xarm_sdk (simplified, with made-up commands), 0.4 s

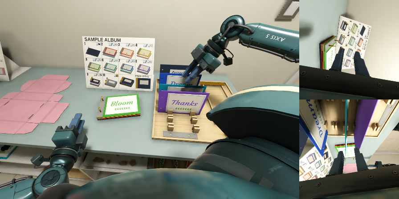R 350 -423 203, 30 42 -86, -90 43 -10, 27. L 472 5 114, 88 -47 -9, 5 -10 99, 26. Base. Head -36 44. Camera 96 -48 485, 58 -42 -70, -59 -81 0
right.set_servo_cartesian([349.8, -423.5, 203.0, -173.5, 30.4, -112.6])
right.set_gripper_position(207)
left.set_servo_cartesian([471.7, 4.9, 114.4, 95.4, -3.5, 61.8])
left.set_gripper_position(199)
base.move(0.0, 0.0, 0.0)
head.move(-35.9, 44.0)

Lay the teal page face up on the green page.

right.set_servo_cartesian([311.2, -477.1, 202.7, -178.0, 34.7, -128.2])
right.set_gripper_position(172)
base.move(-0.2, -0.1, 0.0)
